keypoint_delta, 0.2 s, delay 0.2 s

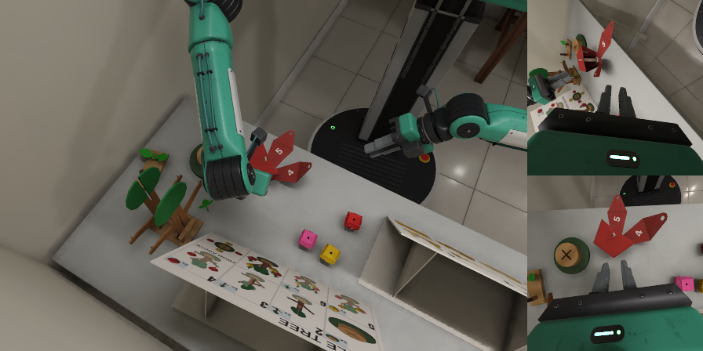R -22 764 386, 17 87 46, 94 0 -34, 22. L 263 751 449, -71 70 4, 70 71 -4, 15. Base. Camera 888, 1 89 45, 100 -1 0

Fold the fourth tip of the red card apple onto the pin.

R499502570558500485536500452 L500500500 B500500500
